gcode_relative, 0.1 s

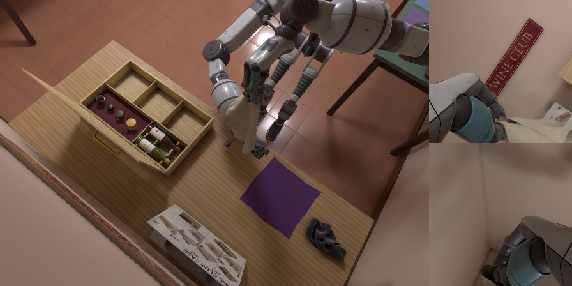R 881 111 1256, 53 -1 85, 2 100 0, 0, tips 21 52 151, 30 68 153, 6 67 153. L 859 40 1515, 44 31 -84, -89 22 -39, 0, tips 21 -50 152, 30 -69 154, 6 -67 153. Base. Camera 1327 168 2197, -37 -18 -91, -59 81 8

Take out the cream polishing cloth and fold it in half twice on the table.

G4 P0
